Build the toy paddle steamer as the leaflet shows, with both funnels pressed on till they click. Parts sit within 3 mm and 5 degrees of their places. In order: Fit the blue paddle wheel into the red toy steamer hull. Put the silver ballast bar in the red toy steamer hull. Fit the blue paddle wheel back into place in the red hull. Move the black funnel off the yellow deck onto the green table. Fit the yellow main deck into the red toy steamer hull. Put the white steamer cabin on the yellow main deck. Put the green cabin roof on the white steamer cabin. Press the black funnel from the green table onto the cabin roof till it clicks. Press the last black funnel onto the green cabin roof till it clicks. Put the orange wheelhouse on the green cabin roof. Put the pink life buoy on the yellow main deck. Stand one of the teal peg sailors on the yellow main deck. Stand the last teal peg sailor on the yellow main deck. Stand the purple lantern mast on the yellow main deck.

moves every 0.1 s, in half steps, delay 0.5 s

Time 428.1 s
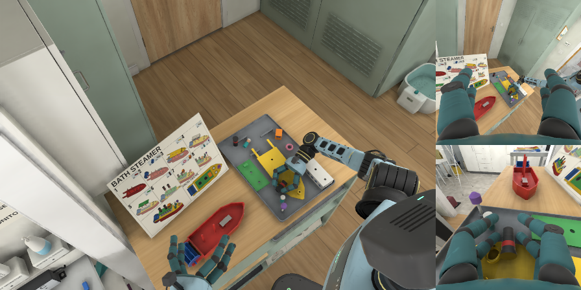C558 R541796383437539433428501569029t519477631i519522631m481522631r481478631e608730367 L477683297520518596592462488112t519566631i519434631m481434631r481566631e492716186

Rt500505500i500495500m500494500r500504500
Rt500505500i500495500m500494500r500505500
Rt500505500i500495500m500494500
Rt500505500i500495500m500499500r500501500
Rt500505500i500495500m500500499r500500499
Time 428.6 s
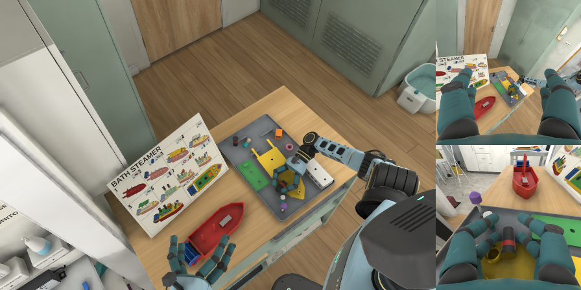C558 R541796384437539433428501569027t519478631i519522631m481521631r481478631e608730367 L477683297520518596592462488112t519566631i519434631m481434631r481566631e492716186

Rt500505500i500495500
Rt500505500i500495500r500501500
Rt500505500i500495500r500501500
Rt500505500i500495500r500500501
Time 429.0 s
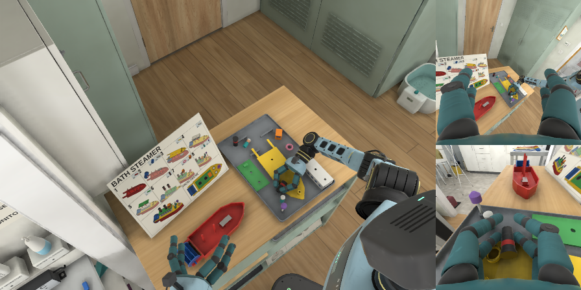C558 R541796383437539433428501569014t519485631i519515631m481516632r481480631e607730367 L477683297520518596592462488112t519566631i519434631m481434631r481566631e492716186

Rt500502499i500496498m500495499r500505499
Rt500508495i500486492m500484494r500516494
R501498497t500516489i500473482m500471485r500530486
Rt500524483i500464471m500461473r500540475
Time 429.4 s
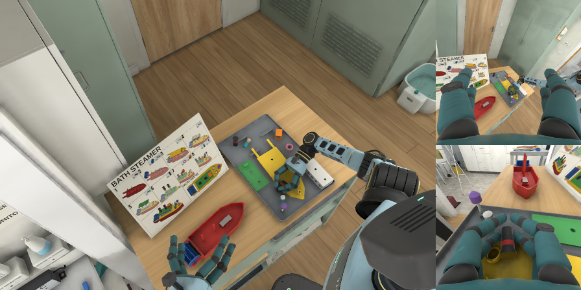C558 R541796384437539433428501569002t519491631i519510631m481516631r481479631e607730367 L477683297520518596592462488112t519566631i519434631m481434631r481566631e492716186

hold
R500498500r500539475
hold
hold
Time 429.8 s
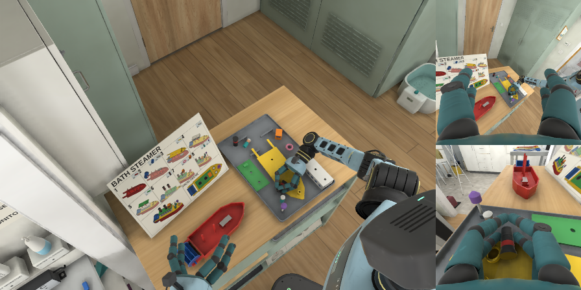C558 R541796383437539433428501569000t519494631i519506631m481514631r481480631e607730367 L477683297520518596592462488112t519566631i519434631m481434631r481566631e492716186

hold
hold
R502486499
R499472498
